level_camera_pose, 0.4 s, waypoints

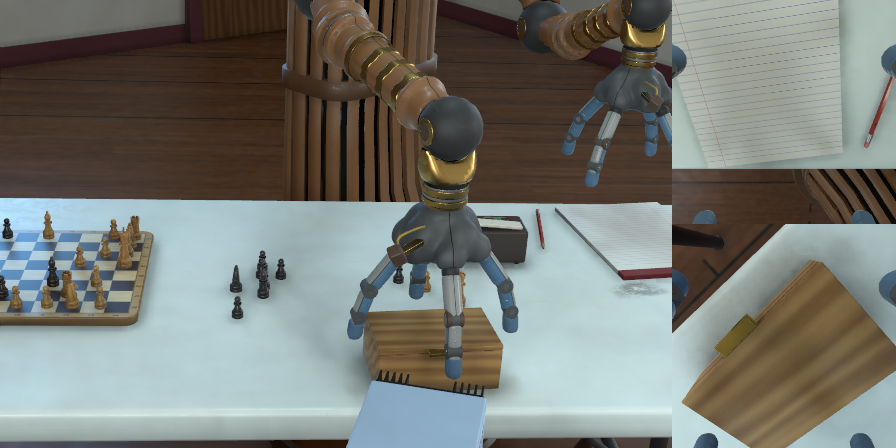R 164 734 1344, 0 100 0, -15 0 99, 195, tips 0 -109 180, 108 0 179, 0 108 179, -108 0 179. L 542 683 1882, 0 100 0, -66 0 -76, 195, tips 0 110 179, 110 0 179, 0 -110 179, -110 0 179. Camera 811, 2 40 92, 100 -4 0
R541683586500600500485500599195t500500500i500500500m500500500r500500500 L635671720500600500434500424195t500500500i500500500m500500500r500500500

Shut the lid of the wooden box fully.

R540665593500600500485500599195t500498499i502500499m500502500r498500499 L635671721500600500435500424195
